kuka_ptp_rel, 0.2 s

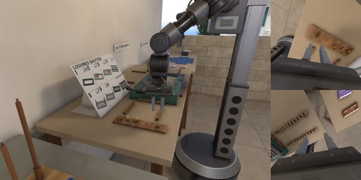R joints 96 75 -110 120 -76 -6 -29, 371 -472 240, 0 0 -100, -29 -96 0, 54. L joints 68 79 -110 73 -48 8 12, 326 695 95, 0 -1 -100, 97 26 0, 26. Torso joints 943. Base. Camera 188 1357 446, 32 -87 -37, -94 -34 0

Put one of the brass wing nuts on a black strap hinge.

L: PTP_REL {A1 -0.96, A2 -0.18, A3 0.20, A4 -3.29, A5 0.72, A6 1.98, A7 0.11}
